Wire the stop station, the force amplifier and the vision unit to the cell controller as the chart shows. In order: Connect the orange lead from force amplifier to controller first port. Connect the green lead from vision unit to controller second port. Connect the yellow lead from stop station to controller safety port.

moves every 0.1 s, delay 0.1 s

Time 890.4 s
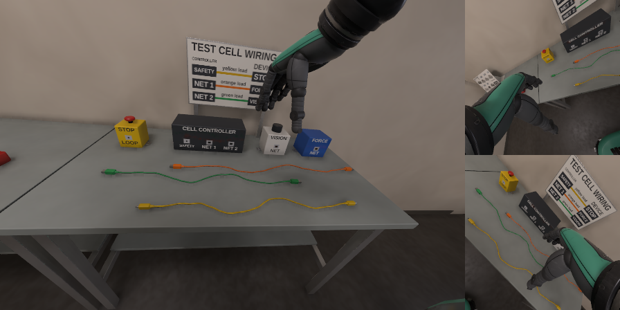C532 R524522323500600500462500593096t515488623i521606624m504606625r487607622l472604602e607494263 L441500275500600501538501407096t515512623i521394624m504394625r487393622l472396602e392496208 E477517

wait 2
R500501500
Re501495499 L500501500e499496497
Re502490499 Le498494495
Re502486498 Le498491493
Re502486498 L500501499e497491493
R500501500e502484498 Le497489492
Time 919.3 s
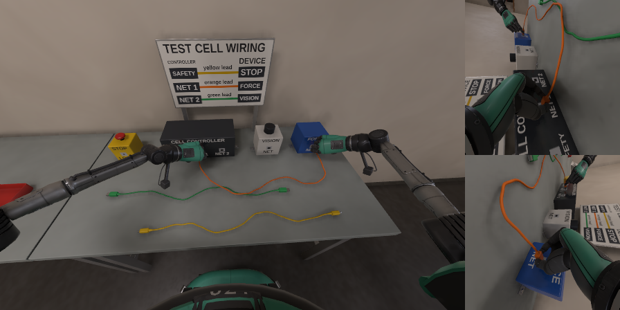C548 R595625374497573568400501494004t516534625i516560626m507545564r490542557l478541552e604574266 L462626364497574567400503492003t516466624i516439625m507456564r490457558l478459552e393566267 E498543

Rt500513496i502487496 L499500506
Rt500515495i502485495
Rt500516494i502484494l500501500 L499499502501499500500t499493498i501507498
Lt499492498i501508498r499500499l500500499
Rt500515495 Lt499490497i501510497m500499499
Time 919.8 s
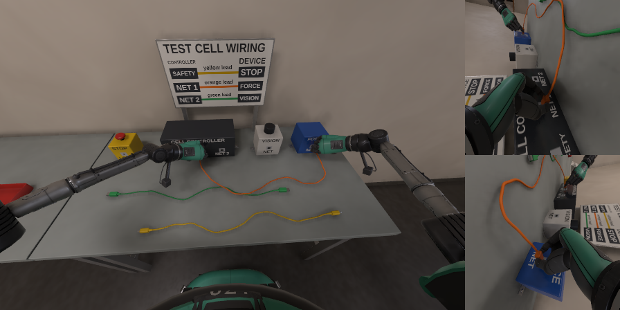C547 R595626374497573568400501494003t516534624i516560626m507545563r490543556l478542551e604574266 L462626365497574568400503492003t516465624i516439625m507456564r490457558l478459552e394566268 E498543

Lt499489497i501511497
R501500502t501524491i504476490 Lt500480493i503520493
R502500502t503534484i507467483 L497500503t502470486i506530486
R502499504i506466482 L496499505t503468484i507532484
R502499507 L495499507500501500500t503467484r500499499
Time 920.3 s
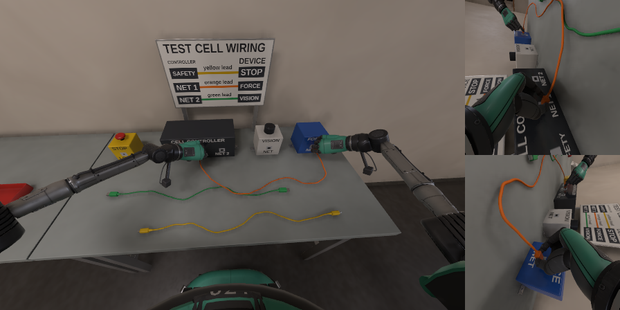C547 R595626375496573568400501494002t516535624i517559626m507545563r490543556l478542551e604574267 L462626365497574568400503492002t516464624i516439625m507455563r489458557l478459551e394566268 E498543

R502499510500499500500 L495499510i507533483
R502500511 L495500512500501500500m500500499
R502499513 L496500513
R502500514501500500500 L495500514
R502500515501499500500 L495500515501500501500
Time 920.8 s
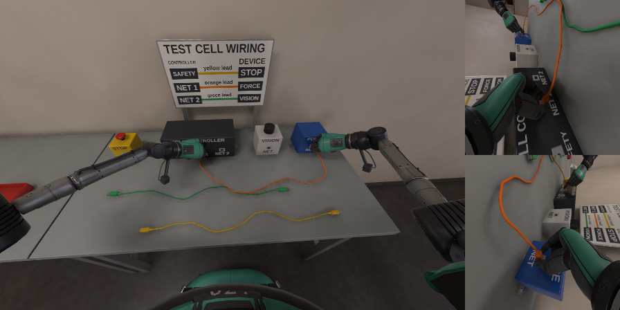C547 R595625378495574567400500492002t516535624i516559626m507545563r490543556l478542551e601573272 L462626368499574567400503494001t516463624i516439625m507455563r490457556l478459551e395566270 E498543

L495500515501501501500i506532484
R503500511501500499500 L495501512
hold
hold
R502500507 L496501507
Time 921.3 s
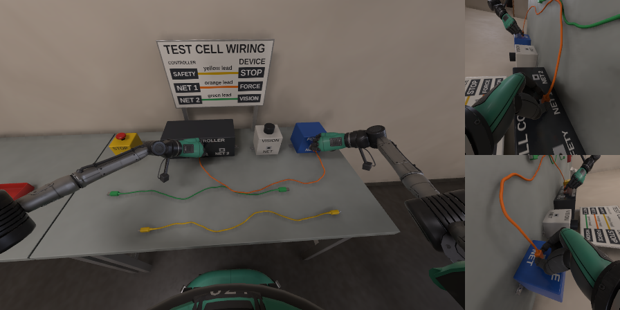C547 R595626379493574567401501489001t518536624i516560626m507545563r490543556l478542551e599572276 L461626369500574567400503497001t517463624i516439625m507455563r490457556l478459551e396567272 E498543

R502500504501501500500 L497501503501499500500
R501500501 L498501500500500500500
R500500498500500500500 L499501497
hold
L499500498500500500500
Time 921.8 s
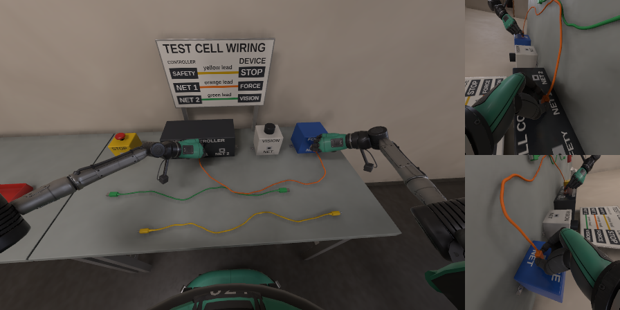C548 R595626376493574567401501489002t516536624i516560626m507545563r490543556l478542551e601572271 L462626367500574567400503497001t515463624i516439625m507455563r490457556l478459551e395566269 E498543

Rt503533484m500501499r500500499 Lt505468484l500499499
Lt504471486i505530486
Rt503526489i506472487l500500499 Lt505468484i506533484
Rt501514495i502485495 L499500499t502483494i502518494
Rt500501500i500499500m500499501r500500501l500500501 Lt499500500i499500500l500501501
R501500501t500499500i500501500r500500501l500500501 L499500500t500501500i500499500
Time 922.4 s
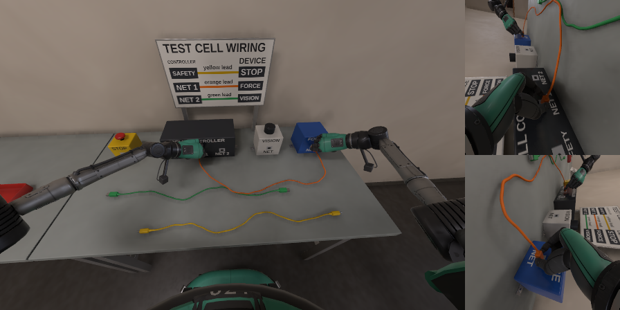C548 R595626376493574567401501489003t516535624i515561626m507546562r490543556l477542551e601572271 L462626367500574567400503497002t515463624i515438626m507455562r490457556l478458550e395566269 E498543

Rt500499500i500501500 L499500501t500501500
R500499502t500498499i500501499 Lt501502499i501499499
Rt500497499i500501499 L500499501t501503500
R500494497t500492500i500507499m500499503r500499502l501498502 L500493497t500511500i500492499m500501504r500502503l501500501
R501485490t499487501i499513500m499499507r500500504l501499503e515498483 L500485491t500515501i500485500m500501506r500501503l501500503
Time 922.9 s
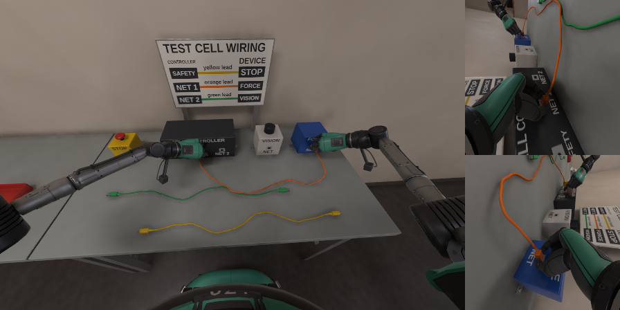C548 R595625377493574567401501489008t516532623i515564625m507544564r490543557l477542552e601572272 L461626367500574567400503497007t516467624i516434625m507455563r490457556l477459551e395566269 E498543

R499478483500502500500t499488501i500511500r500499504l501498505e524497472 L498478484500498500500i500489500m499500506r500502506l501501503
R496476478500506500500i500505500m500500506l500500503 L494475479500495500500t500507500i500497500m499500506r500501504l501502505
R490482478500511500500m500500504r500497504l500500503 L487480478500491500500i500502500m500500505r500500504l501501504
R486489481501515500500m500500503r500499505 L480489481500486500500m500501504r500500502l501501504
R482497484501518500500r500499503 L475498484500483501500r500500502l500500502
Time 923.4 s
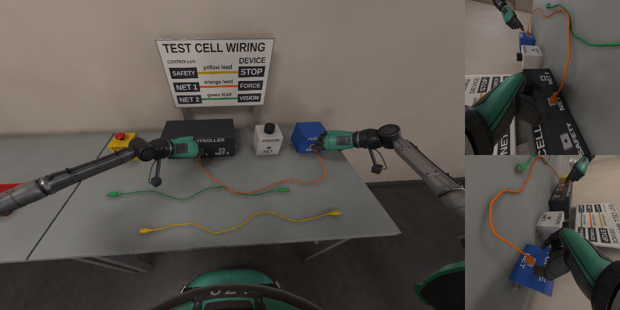C548 R593616368501574567400501500026t515519625i515576625m506543573r490540563l478540557e611571258 L457616359494574567401503488026t515481624i516424625m506456572r490459563l479461557e387561263 E498543

R481500485501519500500m500500501r500500502l501500501 L473501486500481501500i499501500m500500501r500500502
R480501485501519500500r500500501 L472502487500480501500r500500502l500500501
R480501485501520500500 L472501487500480501500r500501501
R480501486501520500500l500499501 L472501488500480501500
R479501486501519500500 L472501488500480501500
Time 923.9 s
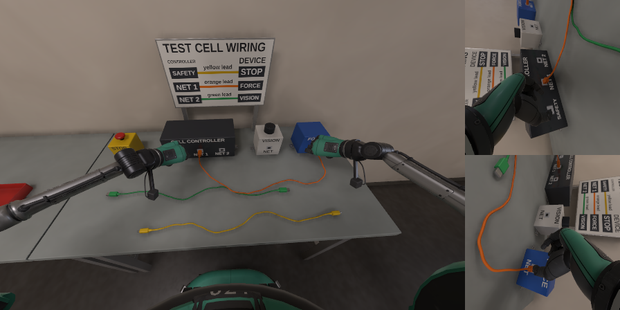C548 R585616360524573564406502533026t515518625i515576625m506543574r490540566l479540559e620564245 L443616351471573562410501456026t515481624i515425625m506457574r490460566l478461560e382563251 E498543

R478502486501519500500e489526488 L472502488500480501500e495499486
R480502487501520500500 L472502487501481502500
R482501487501521499500 L472502487500481502500
R482501487500521499500 L471502487500480501500
R482501487500521499500 L472501488500480501500
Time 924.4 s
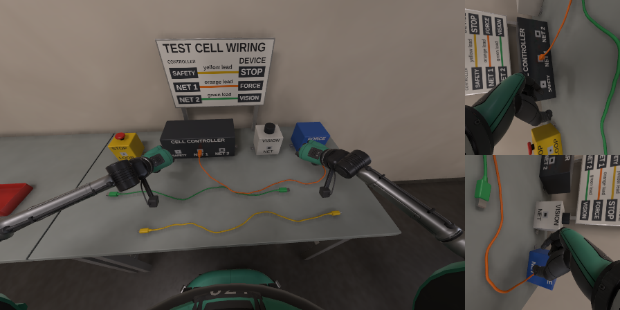C548 R576617353544572554422501563026t515518625i515576625m506543574r490540566l478539559e614575239 L428617345451572549430500429026t515481624i515425625m506457574r490460566l478461560e380563244 E498543

R482502488500521499500 L472502488500480502500
R481502488501521499500 L472502488500481502500
R481502488501521499500 L471502488500481502500
R481502487500521499500 L471502488500480501500
R481501487500521499500 L471502488500480501500
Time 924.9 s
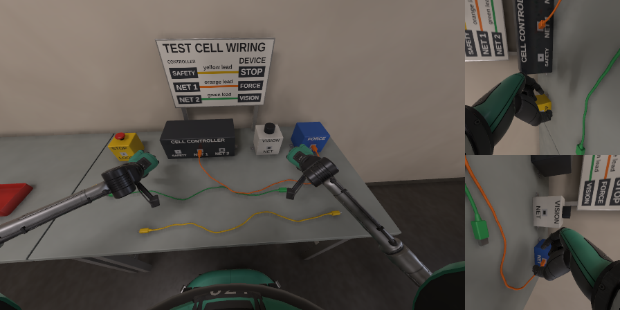C548 R567617346560572536449500586026t515518625i515576625m506543574r490540566l478539559e597593238 L413617338437571530457500410026t515481624i515425625m506457574r490460566l478461560e379563240 E498543

R481502487500520498500 L471502488500480502500
R481503487500520498500 L471501489500481502500
R481504487500519499500 L470503488500481502500
R480505486500518499500 L469506487499482501500
R479509484500515499500 L468510487499485501500
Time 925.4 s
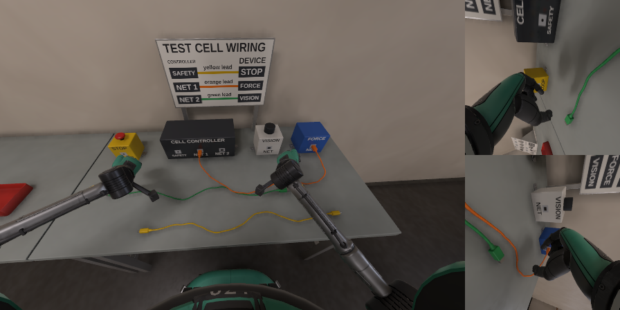C548 R559619339569571514481499598026t515518625i515576625m506543574r490540566l478539559e580602241 L398619331429570508489501401026t515481624i515425625m506457574r490460566l478461560e379563238 E498543

R477515482500512499500 L469515487500490501500
R478518482500508499500 L473518488500494501500
R481518484 L478518489
R487514489 L486513493
L494507496
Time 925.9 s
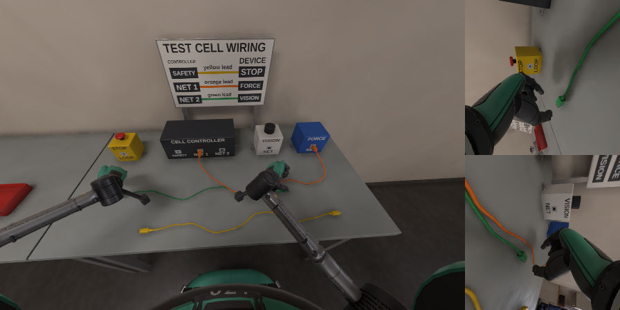C548 R549626330571571503496499600026t515518625i515576625m506543574r490540566l478539559e568605239 L384626325428569498503500400026t515481624i515425625m506457574r490460566l478461560e377561235 E498543

R499502499
L500500500
hold
hold
Le502505497
Le504512492
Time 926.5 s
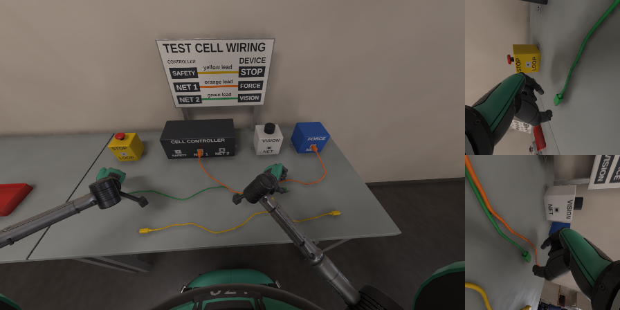C548 R548627330571571503496500600026t515518625i515576625m506543574r490540566l478539559e568605239 L384627325428569498502500400026t515481624i515425625m506457574r490460566l478461560e377561235 E498543

Le507518488
Le510522486
Le513526484
L500501499e516529483
Le520531483
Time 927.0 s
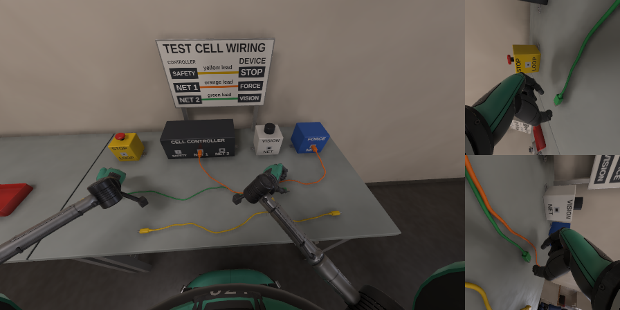C548 R548628330571571503496500600026t515518625i515576625m506543574r490540566l478539559e568605239 L384627325428570498502500400026t515481624i515425625m506457574r490460566l478461560e381570229 E498543

Le524532483
Le528533484
L501500500e532533485
Le536532487
Le533527490
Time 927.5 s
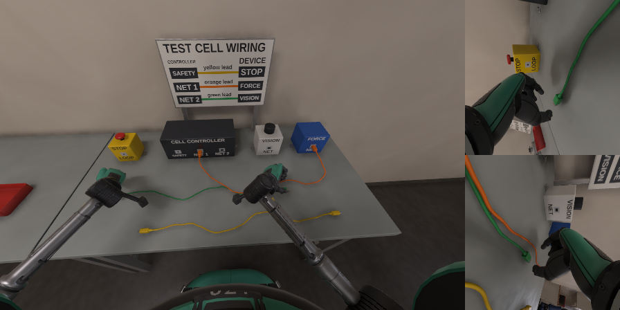C548 R548628330571571503496500600026t515518625i515576625m506543574r490540566l478539559e568605239 L384627325428570498502500400026t515481624i515425625m506457574r490460566l478461560e393585221 E498543

hold
hold
hold
hold
R501506499t500505500i500495500 L503505498500500499500t500496500i500504500
R501512499 L505510497500500498500
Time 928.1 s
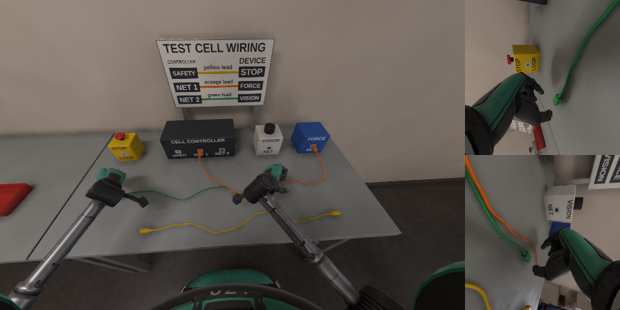C548 R548627330571571503496500600026t515518625i515576625m506543574r490540566l478539559e568605239 L384627325428569498502500400026t515481624i515425625m506457574r490460566l478461560e401592218 E498543

R501516498t500505500i500495500 L505514497500500498500t500496500i500504500
R501516498500499501500t500505500i500495500 L503514499t500496500i500504500
R501516498t500504500i500495500 L502513499i500504500
R501513499t500505500i500495500 L501511500t500497500i500504500
R500507499t500505500i500495500 Lt500496500i500504500
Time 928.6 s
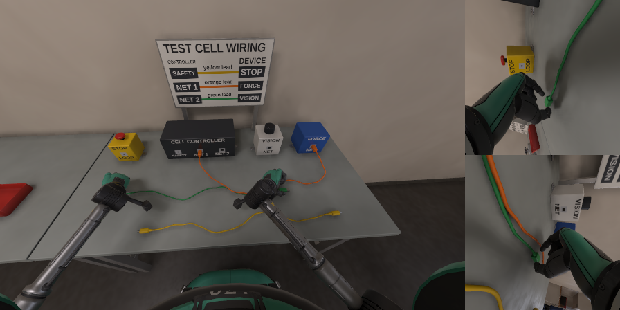C548 R548635329570571503495500600015t515526625i515568626m506543574r490540566l478539559e568605237 L385633324429571498502500400017t515476624i515431625m506457574r490460566l478461560e403593217 E498543

Rt500505500i500495500 L500502500i500504500
R500501500t500505500i500494500 Lt499496500i500504500
Rt500505500i501494500 Lt499496500i500504500
Rt500505500i501493500 Lt500496500i501505500
Rt501503499i501495499 Lt500496500i500505500
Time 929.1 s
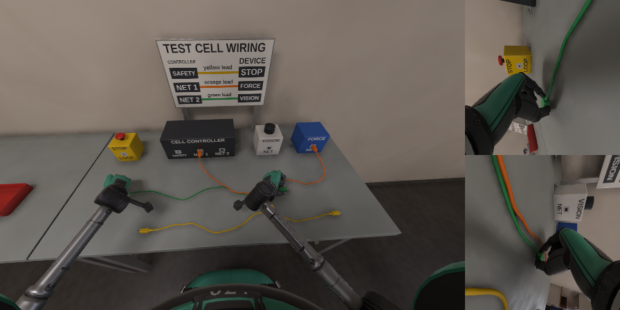C548 R548636329570571504495499600005t515532625i515562626m506543574r490540566l478539559e569605236 L385635324429571498502500400009t515470624i515437625m506457574r490460566l478461560e404594217 E498543

Rt501508497i502490496m500500499r500500499l501500499 Lt500496500i500505500
R501499499t502514495i503485494m500500497r500500497l501500497 L501498500t500498499i500502499
R500489501t502516495i503484494 L502489501t501493497i501507497m500500499r500500499l501500499
R499478504499499500500t501513496i502487496m500500497r500500497l501500497 L504477502500501500500t501487496i502513495m500500497r500500497l501500497
R498470507500496500500t501508498i501492498m500500497r500500497 L508468504500502500500t501486495i502514495
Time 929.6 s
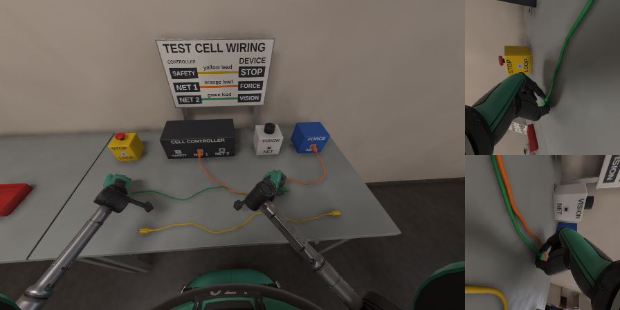C548 R548635329570571504495500600003t515534624i516559626m506543572r490540564l479539557e568605236 L386634324429571498502500400005t515468624i516440625m506456574r490460566l479461559e404594217 E498543

R499470508500493500500t500507498i500493498m500500497r500500497l500500498e509497509 L513467504500504500500t501486496m500500497r500500497l501500497
R499476509500489500500m500500497r500500497l500500498 L524473506500509500500m500500497r500500497
R499483509500485500500t501507498m500500497r500501498l500501498 L534480508500514500500t502487496m500500497l501500498
R499489509500483500500m500500497 L541488509500517499500m500500497r500500497l500500498
R499492508500483500500t501508498m500501498r500501499l500501499 L542493509500518499500
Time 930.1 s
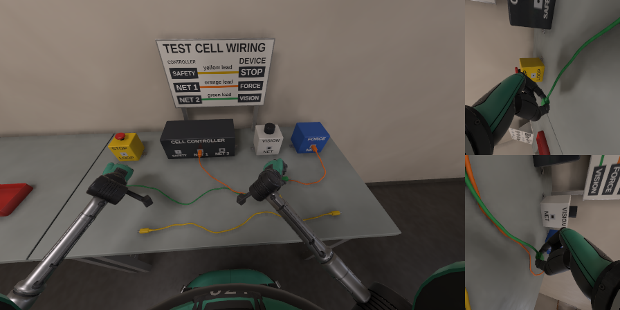C548 R547623333569571514480500598004t515533624i516560626m506544567r490540559l479540553e573604239 L395620327430571507490500400003t515467624i516441625m507456569r490460561l479461555e401592219 E498543

R499493508500483500500t501510497i502491497m500501498r500501498l500501499 L542496509500519499500m500500497r500499497l500500498
R500494508500482501500t501511496i502489496m500501498 L542497510501519500500
R500495509500481501500t501513496i502488496l500501499 L542497510501519500500m500500497r500499498l500499498
R500496509499481501500t502514496i502486495r499501499 L542496510500519500500
R500496509499481500500t502515495i502485494m500500499 L542496509500519499500
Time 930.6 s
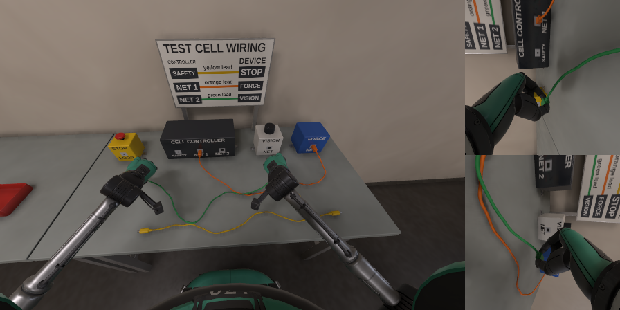C548 R546619338562571535451500587004t515533624i516559626m507545564r490541557l478541552e584600239 L417618332435571529459500409003t515467624i516441625m507456565r490459557l479460552e400592222 E498543

R500496509500481500500r500501499l500500499 L542496510500519499500m500499498r500499499l500499499
R500496509500481501500r500501499 L542497510500519499500
R500496509500480501500 L542496510500519499500
R501496510500480501500 L541496510501519499500r499498499l500499500
R501496510500480501500 L541496510501520499500
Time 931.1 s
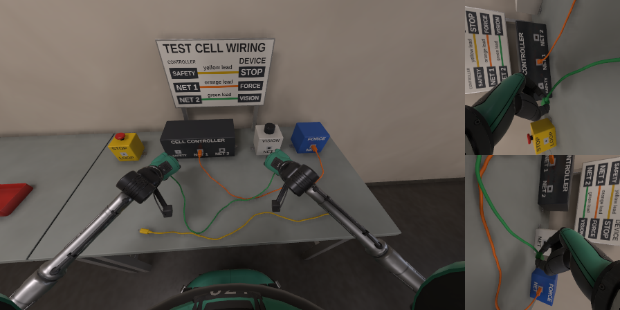C548 R545617344547571553425500566004t515534624i516559625m507545563r490542556l478542551e597593241 L438617338448571548432500426004t515467624i516441625m507455562r490458556l478459551e400591229 E498543

R501496510500481501500 L541496510500520499500
R501496510500481500500 L541496510500519499500
R501497510499481500500 L541496511500519499500
R502496511499481501500 L542497511500519499500
R502497511500482501500 L542496511500519499500
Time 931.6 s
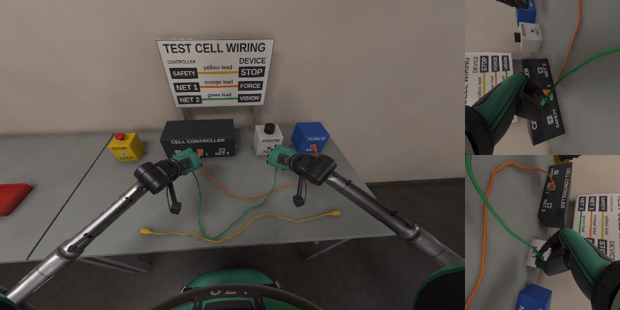C548 R544615349527571565407501538004t515534624i516559625m507545563r490543556l478542551e609580246 L459615343466571562412500452004t515467624i516441625m507455562r490457556l478458551e401590240 E498543

R502497512500482501500 L541496510500519499500
R501497512500483500500 L540496511500519499500
R501497514499484500500 L539496513500519499500
R501499515499485500500 L534498518500517500500
R500499519500487501500 L527499523500513500500
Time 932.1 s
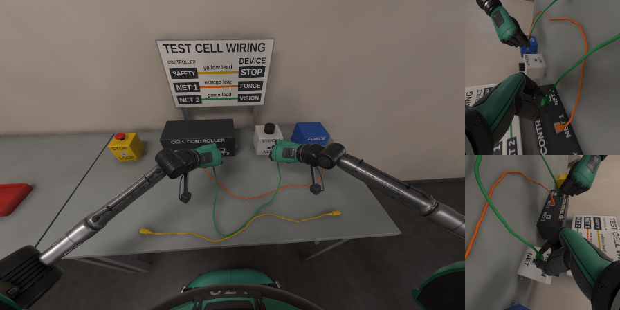C548 R544614354509571570401501511004t515534624i516559625m507545563r490543556l478542551e614569254 L478614348486571569402500480004t515467624i516441625m507455562r490457556l478458551e405588255 E498543

R499500521500491501500 L515501525500508499500
R498501521t501510497i502490497 L505502522
R498501514t501506498i501494498 L500502514
Rt501507498m500500501r500500501l501500501
hold
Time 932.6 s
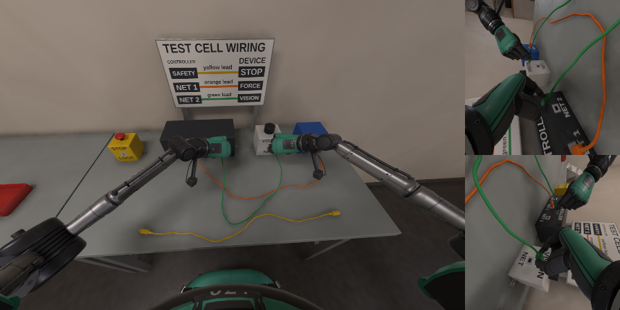C548 R543614364497571570400500495004t515533624i516559625m507545563r490543556l478542551e610571261 L488614359497571570400500496004t515467624i516441625m507455562r490457556l478458551e410585265 E498543

L500499499
hold
hold
hold
hold
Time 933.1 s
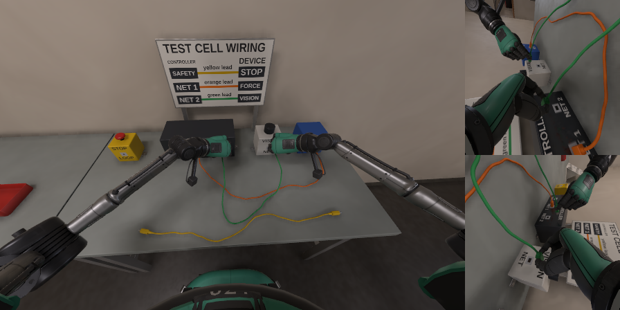C548 R543614364497571570400500496004t515533624i516560625m507545564r490542557l479542552e610571261 L488614360497571570400500496004t515467624i516441625m507455562r490457556l478458551e410585265 E498543

hold
R500507501499500500500 L499507501499499500500
R500514502 L498515503
R499520503498501500500 L498522505498498500500
R499520504498501500500 L498522506498498499500
R499517505 L499518507
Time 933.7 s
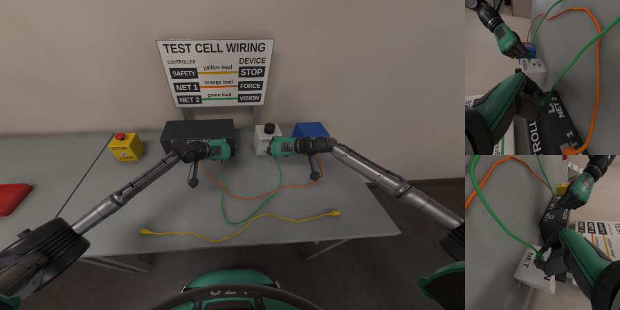C548 R543620365498573569400500496004t515533624i516560625m507545564r490542557l479542552e608573262 L487620361496572569400500494004t515467624i516441625m507455562r490457556l478458551e412586265 E498543

R500513505 L499514506
R500507503 L500507504
hold
L500499500
hold
hold
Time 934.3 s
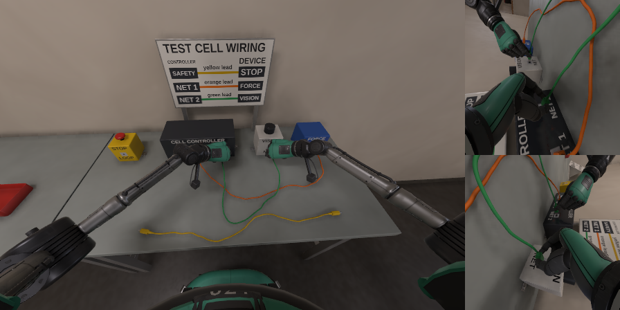C548 R543625367498573568400500496004t515533624i516560625m507545564r490542557l479542552e605575263 L487625363496573568400501493004t515467624i516441625m507455562r490457556l478458551e414587266 E498543

R499501502 L500500503
R498501504 L501500505
R497501506 L502501506499501500500
R497501506 L502501506
R499501506 L501500506
R500500505 L500499506
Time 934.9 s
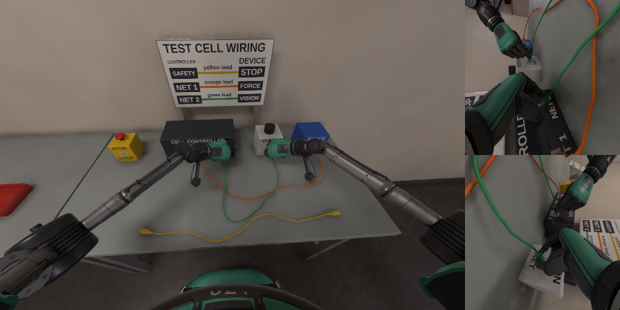C548 R542626369498573568400500496004t515533624i516560625m507545564r490542557l479542552e603576265 L488626366497574568400501494004t515467624i516441625m507455562r490457556l478458551e415586268 E498543

R501499505t500508498i501492498m500499501l500499501
Rt499509498i501491498 L499500504
Rt499511497i501489497m500500499r500500499l500500499
Rt499512497i502487496
Rt499514496i502486495r500501499
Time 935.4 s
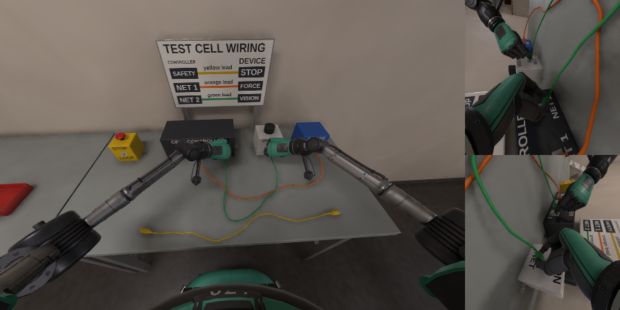C547 R542626370497573568400500496003t516534624i516560626m507544564r490542557l478541552e602576266 L488626367497574568400501494004t517467624i516441625m507455562r490457556l478458551e416586269 E498543

R501499503t501523491i504477490 L497500503t500478492i504521491m500500501r500500501
R502499503t503533484i507468483l500500501 L496500503t501469486i506530485
R503499505t503533484i505467483 L495500505t502468485i506531484
R503499507t502533484i504467482l501500500 L495500508
R503498511500499500500l500500499 L495500510501501500500r500500499
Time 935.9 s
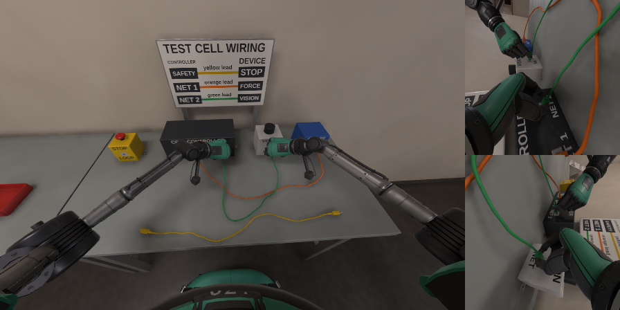C547 R542626370497573568400500496002t516535624i517559625m507545563r490543556l478542552e602576266 L487626367497574568400501494003t515465623i516441625m507455563r490457556l478458551e415586269 E498543

R503499512 L495499512
R503499514 L494500514
R503500515501500500500 L494501515500500500500
R504500516501499500500 L494501516
R504500514 L495501514501501501500
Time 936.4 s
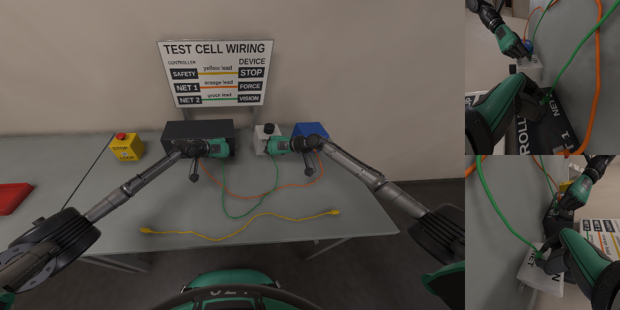C547 R542625374496574568400500494002t516535624i516559625m507545563r490543556l478542551e600577270 L486625370499574568400502496002t516465623i516441625m507455563r490457556l478458551e416584272 E498543

L494500512
hold
hold
R503500508501501500500 L495501508500499500500
R503500504 L496500504
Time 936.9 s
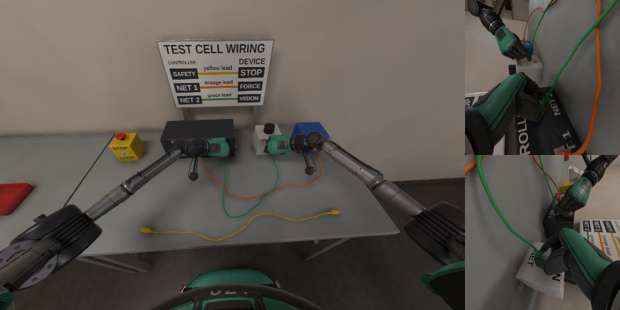C547 R542625374494574567400499492002t517536624i516560625m507545563r490543556l478542551e599577271 L486625371500574568400501498002t517464623i516440625m507455563r490457556l478458551e416584273 E498543

R502500501 L498500501
R501500499500500500500 L498500498501500500500
R501500499 L498500498
hold
hold
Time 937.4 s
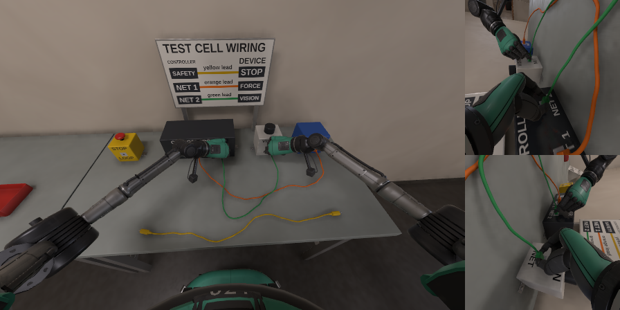C548 R543625372494574567400499492002t515535624i516560625m507545563r490543556l478542551e601576267 L487626368500573568400502498002t515464623i516440625m507455563r490457556l478458551e415584269 E498543

Rt502517494i503482493 Lt502484494i503518493
R501499501t501500500i500499500 L499499501t501500500i500501500
Rt500499500i500501500 Lt500501500i500499500
R500499502t500498500i500501500 L499500501t500501500i500499500
Rt500498499i500501499 L499499501t500502500i500499500
R500497500t500497500 L499497500t500503500i500499500
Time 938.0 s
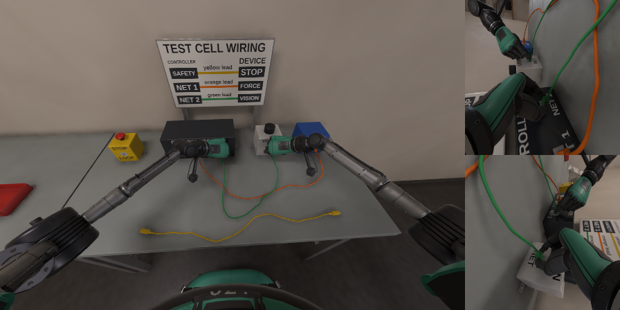C548 R543625372494574567400499492006t516533624i515563626m507545563r490543556l478541551e601576268 L486625369500573568400502498006t516466623i515437626m507455563r490457556l478458551e415584270 E498543

R500490493t500492500i500507499m500500502r500498503l501499503e510492496 L500490495t500509500i500492499m500502503r500502504l501501503
R501481486t500487501i500514500m500499507r500499503 L500483488t500513501i500486499m500501503r500501504l500501503
R502475481500504500500i500512500m500500505r500498506l501498506 L500477482500497500500i500489500m499501507r500502507l501502506
R502475479500508500500i500505500m500500506r500499504 L499476479500494500500i500495500m499500506l500501503
R502480479500512500500t500497500m499500505r500500504l500500503 L500479479500491500500t500503500i500501500m500500506r500501505l500500503
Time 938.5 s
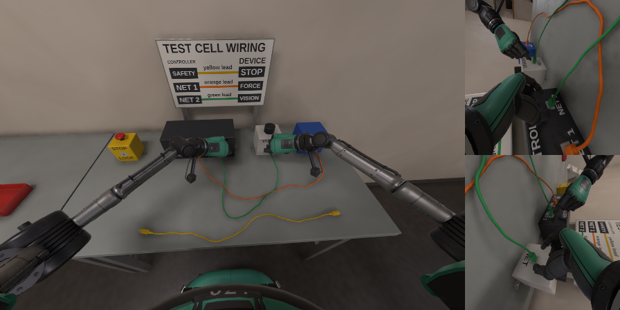C548 R544618367497574567400499496025t515520624i515576625m507544569r490541561l479539556e606573265 L486618363498573568400502496024t516479624i515424625m506457569r490459562l478460556e412584268 E498543

R503486481500514500500r500500502l500500502 L499484481499488501500i500501500m500500504r500500502l500500502
R503489484500516500500m500500502r500500502 L498488483499485501500r500500502
R503491485500517500500m500500501l500500502 L498490484500484500500
R503492485500518500500r500500502 L498492484500483500500l501500501
R504492485500519500500r500499501 L497492484500483501500
